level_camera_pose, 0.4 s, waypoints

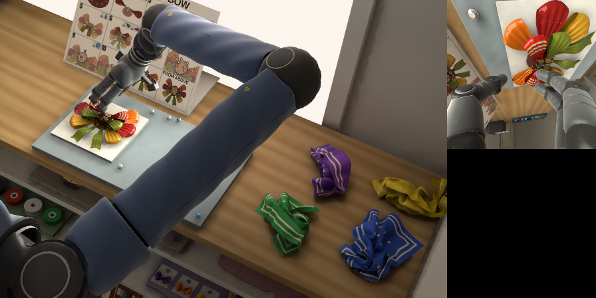R -194 1342 1423, -44 89 12, -55 -16 -82, 56, tips 0 -40 177, 15 39 179, -15 39 178. Camera 1416, 6 73 68, 100 -8 0
R452836606456589512445484418056t500500500i500500500m500500500

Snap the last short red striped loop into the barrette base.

R452837606457589513445485418056
